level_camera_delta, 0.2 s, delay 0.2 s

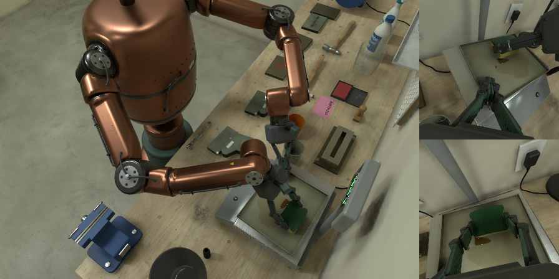R 224 941 335, 48 79 -38, -62 0 -79, 79. L 231 949 486, 13 72 -68, -98 -1 -20, 0. Camera 1979, -3 83 56, 100 4 0

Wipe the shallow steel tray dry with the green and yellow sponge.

R493504553500500500498 L503506501501500500500
